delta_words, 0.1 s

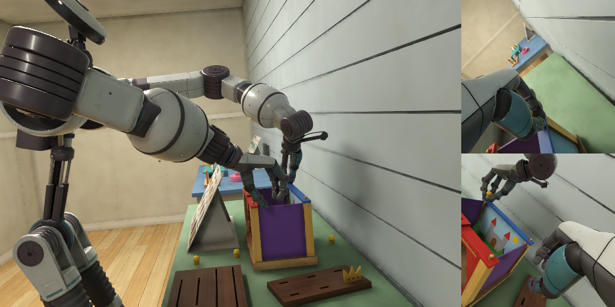R 89 247 1013, 27 95 14, 85 -30 43, 27, tips 22 34 153, 30 81 155, 6 81 154. L 204 264 1367, -11 99 12, 7 13 -99, 0, tips 21 -47 152, 29 -60 152, 5 -74 156. Base. Camera 1252, -1 11 99, 100 9 0

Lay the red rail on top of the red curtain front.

R down 1t500499500i499500499 L left 1 down 5 tipaway 0t498486495i500499500m501519490 B500500500
